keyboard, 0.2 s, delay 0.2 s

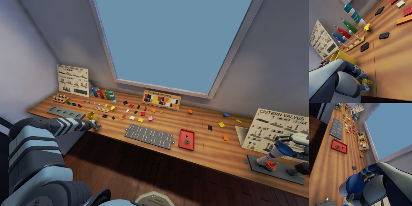R 580 462 184, 0 100 0, -53 0 85, 46, tips 12 11 104, 18 69 106, 4 70 105, -11 63 102. L -474 726 460, 0 100 0, 36 0 -93, 9, tips 12 -26 105, 20 -48 106, 5 -48 106, -8 -34 56. Base. Head 16 44. Camera 753, 0 70 72, 100 0 0

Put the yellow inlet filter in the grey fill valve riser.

R> x15 L> a1 r9 x9 index -1 2 -1 middle 0 2 -1
